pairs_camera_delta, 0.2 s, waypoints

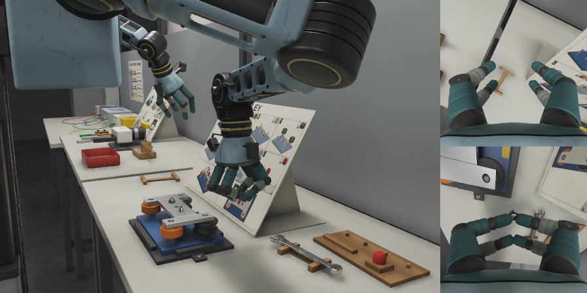R 40 112 765, 6 99 12, 79 -12 60, 3, tips 19 -9 109, 19 10 109, -19 6 108, -19 -7 108. L -125 -109 1229, 30 80 53, 77 12 -63, 56, tips 19 36 131, 19 -36 131, -19 -36 131, -19 36 131. Base. Camera 353, 0 -98 -19

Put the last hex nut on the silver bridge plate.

R: position x=-32 y=-10 z=+17 rotation rx=-0.2 ry=-18.6 rz=-3.7 grip=-3 thumb thumb_x=+0 thumb_y=+3 thumb_z=-2 index index_x=+0 index_y=-5 index_z=-4 middle middle_x=+0 middle_y=-2 middle_z=-2 ring ring_x=+0 ring_y=+2 ring_z=-2 | L: position x=+0 y=+0 z=+0 thumb thumb_x=+0 thumb_y=+0 thumb_z=+0 index index_x=+0 index_y=+0 index_z=+0 middle middle_x=+0 middle_y=+0 middle_z=+0 ring ring_x=+0 ring_y=+0 ring_z=+0 | base forward=+0 left=+0 turn_left=+0.0
